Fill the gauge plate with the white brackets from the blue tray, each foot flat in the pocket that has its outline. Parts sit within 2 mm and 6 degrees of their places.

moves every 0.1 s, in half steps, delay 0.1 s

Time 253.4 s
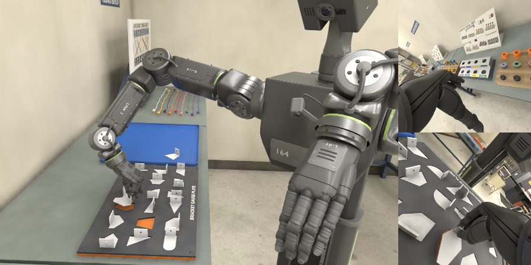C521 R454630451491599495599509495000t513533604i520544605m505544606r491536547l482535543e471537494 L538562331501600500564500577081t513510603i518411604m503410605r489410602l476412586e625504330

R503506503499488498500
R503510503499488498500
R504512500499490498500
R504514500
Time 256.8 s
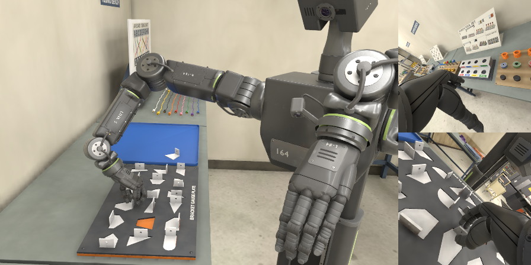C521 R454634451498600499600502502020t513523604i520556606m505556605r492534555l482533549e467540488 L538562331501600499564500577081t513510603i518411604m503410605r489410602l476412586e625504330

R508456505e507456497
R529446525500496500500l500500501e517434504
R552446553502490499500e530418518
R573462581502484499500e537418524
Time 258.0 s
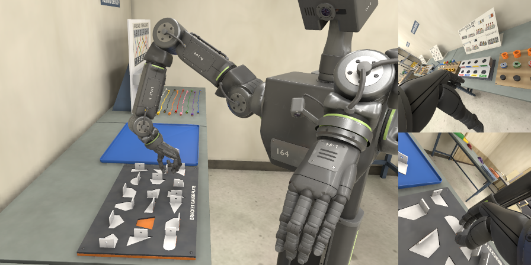C521 R480625491499600499595502532020t513523604i520556606m505556605r492534555l482533550e481512494 L538562331501600500564500577081t513510603i518411604m503410605r489410602l476412586e625504330

R537496642502470499500
R527496646502470499500
R517496647504470499500
R507496649504470499500
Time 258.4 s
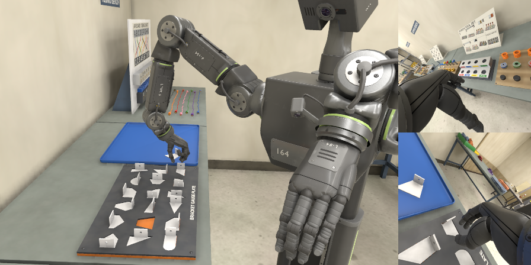C521 R484625514499600498589502546020t513523604i520556606m505556605r492534555l482533550e484510496 L538562331501600500564500577081t513510603i518411604m503410605r489410602l476412586e625504330

R500498647504470499500
R491496647504470499500
R485496642504472499500
R481496631503474501500
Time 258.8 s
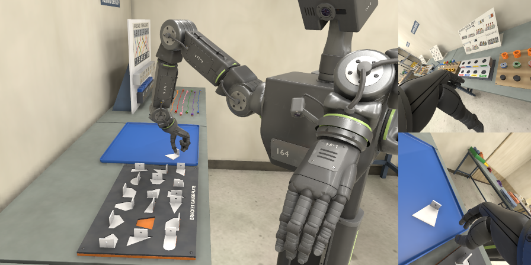C521 R484625534500600499582501558020t513523604i520556606m505556605r492534555l482533550e485512500 L538562331501600500564500577081t513510603i518411604m503410605r489410602l476412586e625504330

R481500614503478501500
R485510585
R489522556
R494520530
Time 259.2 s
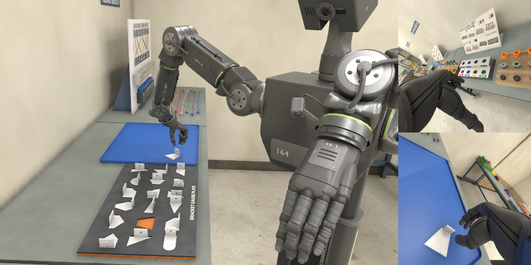C521 R481627552500600499575501566020t513523604i520556606m505556605r492534555l482533550e486518505 L538562331501600500564500577081t513510603i518411604m503410605r489410602l476412586e625504330

R499514513
hold
hold
hold
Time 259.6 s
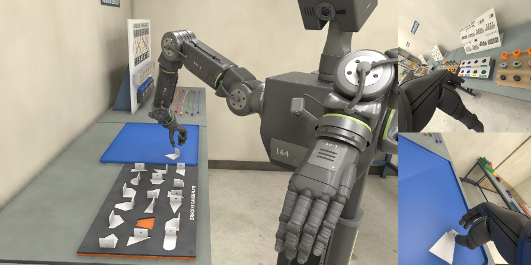C521 R480628553500600500575500567020t513523604i520556606m505556605r492534555l482533550e485520506 L538562331501600500564500577081t513510603i518411604m503410605r489410602l476412586e625504330

hold
hold
R501498502
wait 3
R502500499e490502491
Re476506477
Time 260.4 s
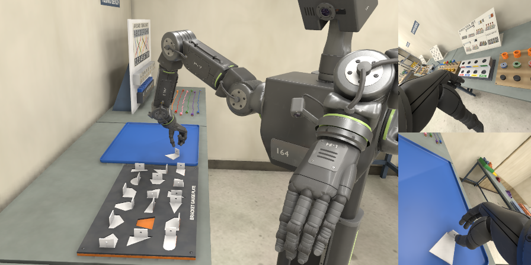C521 R480628554500600500575500567020t513523604i520556606m505556605r492534555l482533550e485520506 L538562331501600499564500577081t513510603i518411604m503410605r489410602l476412586e625504330

Re464510462
Re460512455
R503498501e459516454
Re460518455
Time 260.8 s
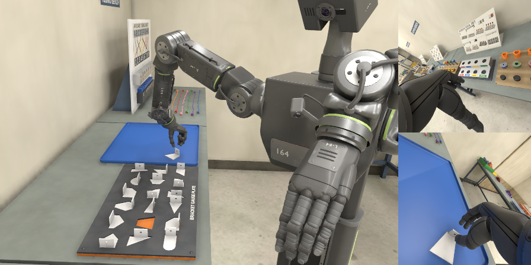C521 R480629553500600500575500567020t513523604i520556606m505556605r492534555l482533550e479522499 L538562331501600499564500577081t513510603i518411604m503410605r489410602l476412586e625504330

Re462520457
Re465522460
hold
hold
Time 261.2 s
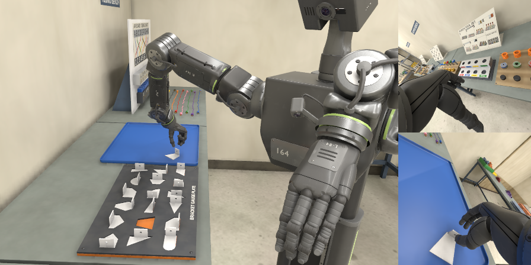C521 R480629554500600500575500567020t513523604i520556606m505556605r492534555l482533550e474525493 L538562331501600499564500577081t513510603i518411604m503410605r489410602l476412586e625504330

hold
hold
hold
R502510499500498500500t500503500i500496500m500497500
R504522499t500504500i500494500m500495500
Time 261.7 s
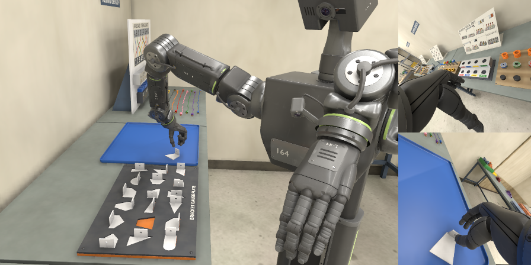C521 R480629554500600500575500567020t513523604i520556606m505556605r492534555l482533550e473526493 L538562331501600499564500577081t513510603i518411604m503410605r489410602l476412586e625504330

R504530499t500504500i500494500
R504532500t500504500i500494500m500495500
R502528499500498500500t500504500i500494500m500495500
R504520500t500504500i500494500m500495500
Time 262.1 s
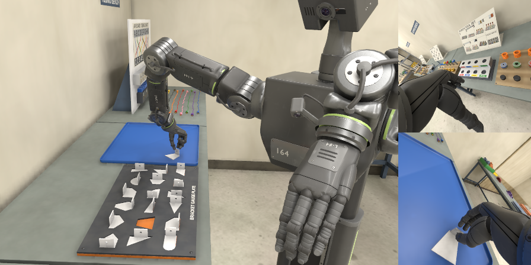C521 R480633553500600500574500567009t513528604i520549606m505550605r492534555l482533550e472530494 L538562331501600500564500577081t513510603i518411604m503410605r489410602l476412586e625504330

R504512499t500504500i500494499m500495500
Rt500504500m500495500
Rt500504500i500498500m500496500
Rt500504499i499497499m500498499
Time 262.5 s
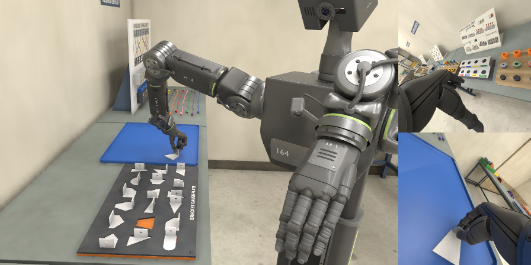C521 R480635553500600500574500568001t513531605i521544606m506545606r492534555l482533550e472531494 L538562331501600499564500577081t513510603i518411604m503410605r489410602l476412586e625504330

Rt501509496i498495498m499497497r500500498l501500498
R503496501t501513494i497492496m499495496
R503476501i498493497r500500497
R499450496t501513495m500494497l501500498
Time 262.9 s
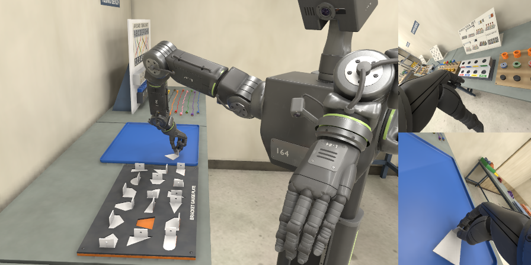C521 R480635553500600500573500568000t513532604i520543605m505544604r492534553l482533548e472530494 L537562331501600499564500577081t513510603i518411604m503410605r489410602l476412586e625504330

R488426479500494500500r500500498
R473418457498484501500r500500498l500500498
R461436438498470501500
R453462428496460500500m499495498r500500498l500500498
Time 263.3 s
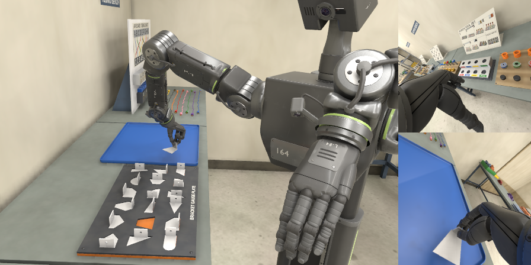C521 R476624548500600500568500573000t513532604i520543605m506544604r492534551l482533546e473520487 L538562331501600499564500577081t513510603i518411604m503410605r489410602l476412586e625504330

R449482423496452500500
R451494420496448500500t502513496r500500498l500501498
R452498418496448500500
R456498416496448500500
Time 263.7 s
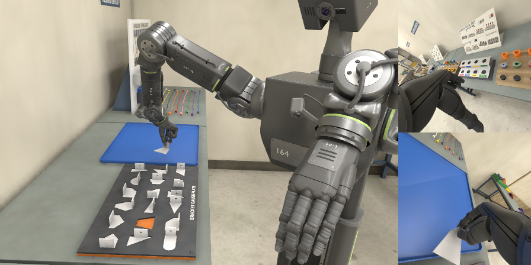C521 R468622536501600498546502589000t513532604i520543605m506544605r492534549l482534544e471516475 L537562331501600499564500577081t513510603i518411604m503410605r489410602l476412586e625504330

R459498413496448500500t502513495m499494497r500501498l500501499
R462498412495448498500
R466500410495446498500
R467498414495448498500
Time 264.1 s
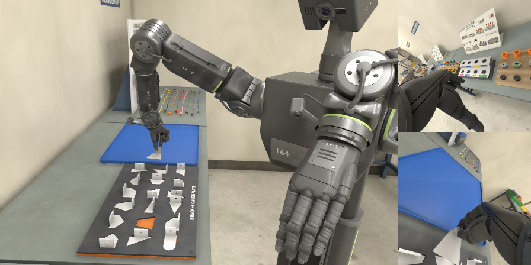C521 R461622522502600496519503598000t513532604i520543605m506544605r492535547l482535543e469515461 L538562331501600499564500577081t513510603i518411604m503410605r489410602l476412586e625504330

R474498426497456499500
R486498439497466497500r500501499l500500499e509490460
R490500450497472497500e514476497
R489498455497474499500e516470513
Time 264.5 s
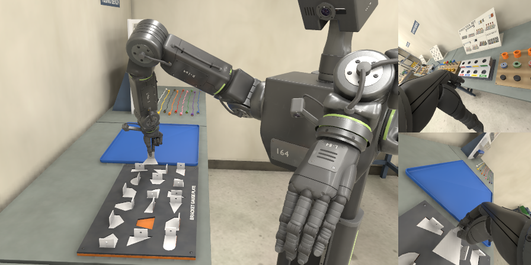C521 R458622511505600496497505600000t513532604i520543605m506544605r492535547l482535543e470514451 L538562331501600500564500577081t513510603i518411604m503410605r489410602l476412586e625504330

R485498450498470501500e517466517
R482498434496462501500e523460534
R482500417496454500500e528456551
R482498408496448500500e528458562
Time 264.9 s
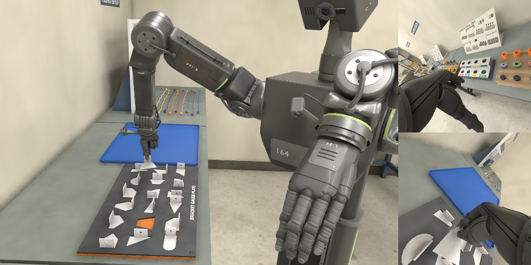C521 R456622503506600495482506598000t513532604i520543605m506544605r492536547l481535542e472510454 L538562331501600499564500577081t513510603i518411604m503410605r489410602l476412586e625504330

R485498405497446497500e524468564
R487498404497446497500e520478563
R491498403497446497500e516488560
R495498401497446497500e512498560
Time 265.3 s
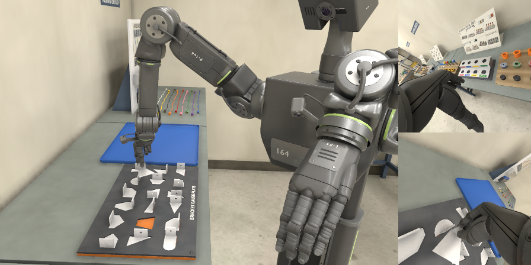C521 R453622488510599496454508589000t513532604i520543605m506544605r492536547l481535542e476504463 L538562331501600500564500577081t513510603i518411604m503410605r489410602l476412586e625504330

R499498402497446497500e507506559
R502498403497448497500e502514557
R506498404499448496500e497524555
R508498403499448498500e494528545
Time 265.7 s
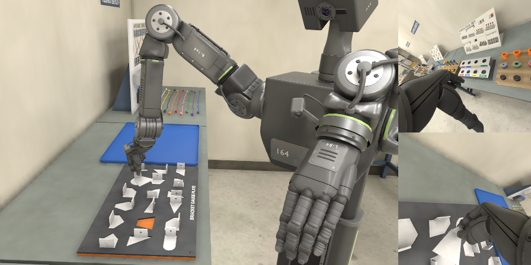C521 R453622470513599499428510569000t513532604i520543605m506544605r492536547l481535542e477505475 L538562331501600500564500577081t513510603i518411604m503410605r489410602l476412586e625504330

R511498404499446498500e489526521
R513498403499446496500
R517498404499446496500
R520498405499448496500
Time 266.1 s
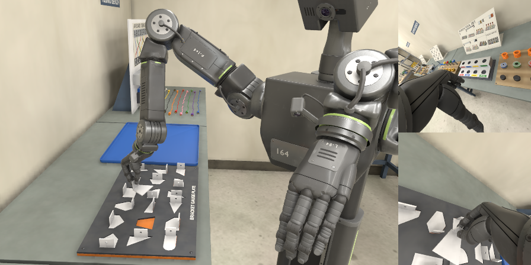C521 R454622455514599504411511545000t513532604i520543605m506544605r492536547l481535542e475509476 L538562331501600499564500577081t513510603i518411604m503410605r489410602l476412586e625504330

R523498403499448496500e483516472
R526498405500448496500e481522479
R527508408500452496500
R528522415500460496500
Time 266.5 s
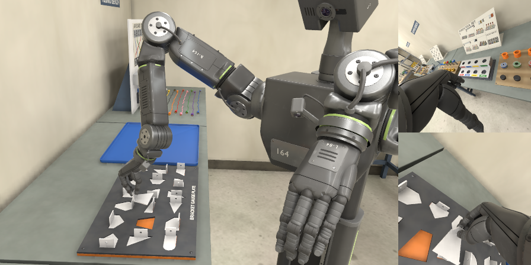C521 R458622440514599509403513518000t513532604i520543605m506544605r492536547l481535542e472512472 L538562331501600499564500577081t513510603i518411604m503410605r489410602l476412586e625504330

R524536433499472498500
R516548458
R509542479
R506528493
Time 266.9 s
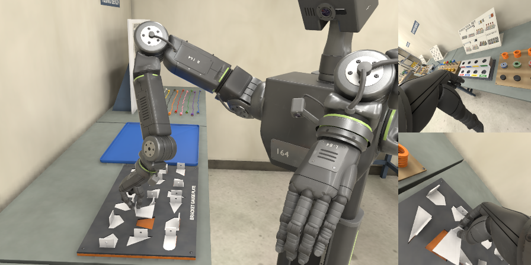C521 R460628431514598511401513506000t513532604i520543605m506544605r492536547l481535542e468519465 L538562331501600500564500577081t513510603i518411604m503410605r489410602l476412586e625504330

R504512500
hold
hold
hold
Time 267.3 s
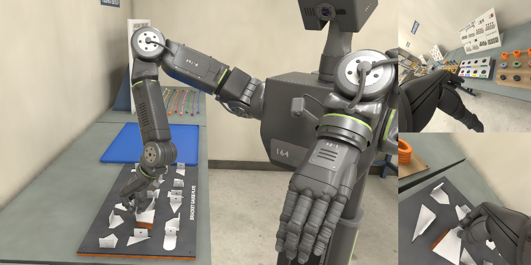C521 R460630431514599510401513506000t513532604i520543605m506544605r492536547l481535542e467520465 L538562331501600500564500577081t513510603i518411604m503410605r489410602l476412586e625504330

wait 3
R501504502499502496500
R498508501498504494500
R498512501
R500514500500504496500
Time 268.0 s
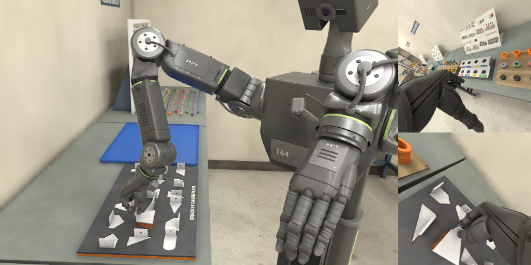C521 R460631431516598509401515507000t513532604i520543605m506544605r492536547l481535542e467521465 L538562331501600500564500577081t513510603i518411604m503410605r489410602l476412586e625504330

R503514501
R503514501
R500510500
R497506499499500503500
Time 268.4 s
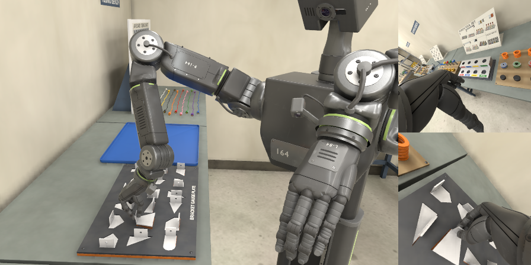C521 R460633431518598509402517509000t513532604i520543605m506544605r492536547l481535542e466523464 L538562331501600500564500577081t513510603i518411604m503410605r489410602l476412586e625504330

R498502501496500506500
R501500504491500510500
R504500505487500511500
R506500504486500514500
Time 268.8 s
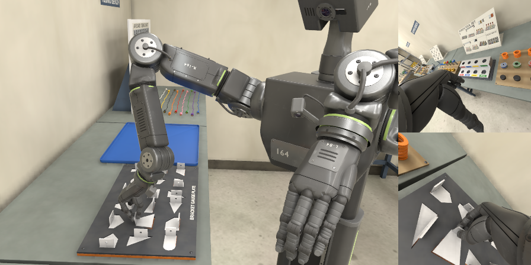C521 R460634431514599507401514508000t513532604i520543605m506544605r492536547l481535542e465525466 L538562331501600500564500577081t513510603i518411604m503410605r489410602l476412586e625504330

R508502505488500513500
R510504505489500511500
R510504505492500507500
hold
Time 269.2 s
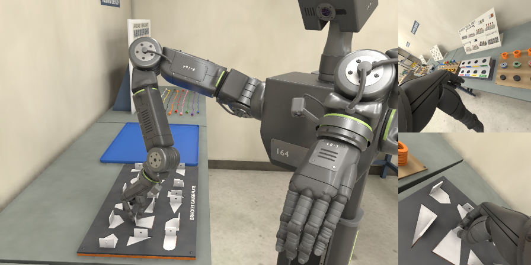C521 R460635431508600500401508508000t513532604i520543605m506544605r492536547l481535542e465528470 L538562331501600500564500577081t513510603i518411604m503410605r489410602l476412586e625504330

R505500502
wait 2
Rt501507498i499497499m500497499
Rt500501500i500500501m500499500
Rt500499500i500501500m500501500
Rt500498500i500502500m500502500
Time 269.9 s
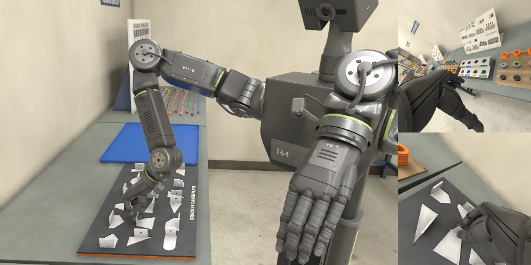C521 R461635431507600499401507507001t513531605i521544606m506545605r492536547l481535542e465529471 L538562331501600500564500577081t513510603i518411604m503410605r489410602l476412586e625504330

Rt500498500i500502500m500503500
Rt500497500i500503500m500503500
Rt500492500i500510500m500509500r500499501l501499502
Rt500494500i500510500r500499505l501499504
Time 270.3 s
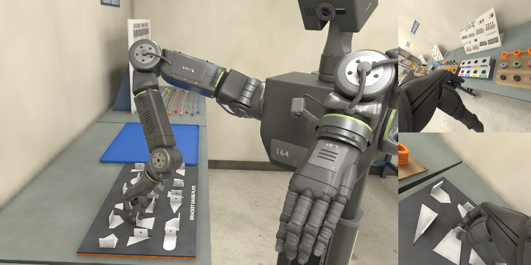C521 R461635431507600499401507507008t513528605i520548606m506549605r492535547l482535543e465529471 L538562331501600500564500577081t513510603i518411604m503410605r489410602l476412586e625504330

Rr500499504l500499503
Rr500499506l500499505
hold
Rr500500504
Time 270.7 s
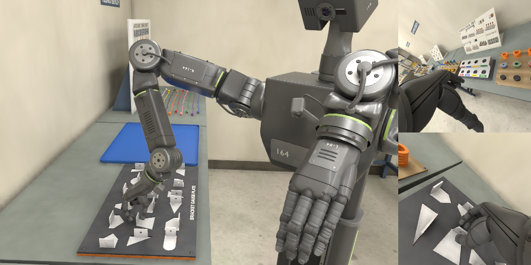C521 R461635431507600499401507507019t513523605i520556606m506555605r492534553l482533548e465529471 L538562331501600500564500577081t513510603i518411604m503410605r489410602l476412586e625504330

Rr500500502
Rm499501500l500500501
R503486501
R501466502e511466507
R494442513500502500500e525444521
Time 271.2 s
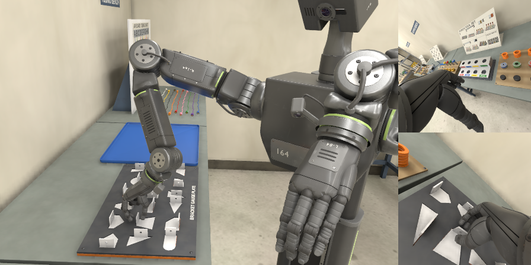C521 R461634431507600499401507508020t513523605i520556606m505556605r492534555l482533550e465527471 L538562331501600500564500577081t513510603i518411604m503410605r489410602l476412586e625504330

R483426534500508500500e540422538
R468428563501518502500e549420550
R456446592501532502500e550432552
R446466612501542504500e543448546
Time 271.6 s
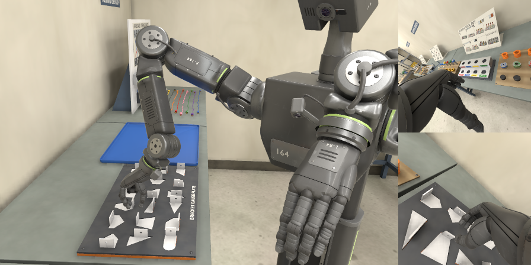C521 R457624437507600498401507512020t513523605i520556606m505556605r492534555l482533550e472515479 L538562331501600500564500577081t513510603i518411604m503410605r489410602l476412586e625504330

R444480624501548504500e538458537
R448484629503550503500
R456486632503550503500
R464486636503550503500
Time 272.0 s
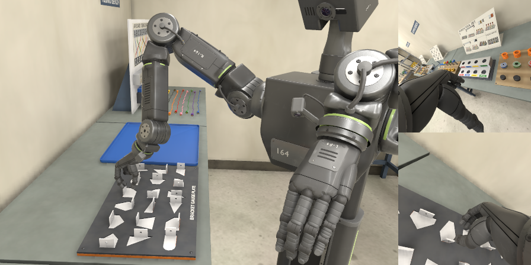C521 R449620456505600497407506537020t513523605i520556606m505556605r492534555l482533550e478509485 L538562331501600500564500577081t513510603i518411604m503410605r489410602l476412586e625504330

R471484637503550503500
R480484640503552503500
R487484642503552503500e521478505
R495484641505552502500
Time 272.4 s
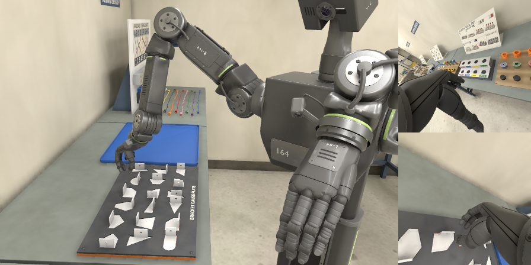C521 R444618477503600496421505561020t513523605i520556606m505556605r492534555l482533550e483505488 L538562331501600500564500577081t513510603i518411604m503410605r489410602l476412586e625504330

R502484640505552502500
R511484641504552500500
R519484640504550500500
R527484639504550500500
